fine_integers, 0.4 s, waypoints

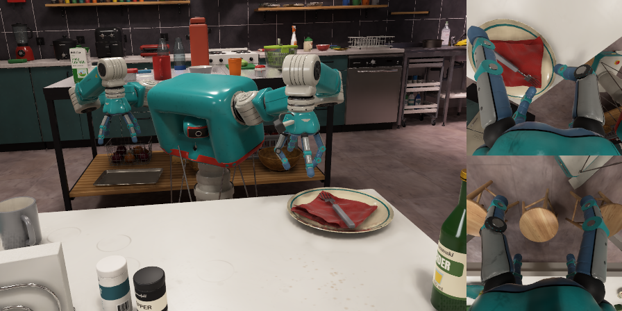R 447 9 102, 0 0 -100, 0 100 0, 126, tips 0 -73 123, 72 0 123, 0 72 123, -72 0 123. L 412 648 119, 2 2 -100, 70 -72 0, 44, tips 0 29 123, 92 0 112, 0 -29 123, -96 0 109. Camera 1182 1079 426, -74 -60 -31, -62 78 -3
44706,899,10192,-22,31411,-67,12610,0,-7255,12322,7236,0,12328,0,7236,12329,-7237,0,12328,41156,64773,11890,-29061,-11758,-399,4417,0,2868,12277,9203,0,11219,0,-2888,12262,-9597,0,10883

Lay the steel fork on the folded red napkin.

44708,905,10199,-22,31408,-58,12610,0,-7253,12323,7235,0,12329,0,7235,12329,-7235,0,12329,41813,57699,13873,-29116,-11858,-140,4380,0,2878,12276,9595,0,10827,0,-2899,12257,-9636,0,10872
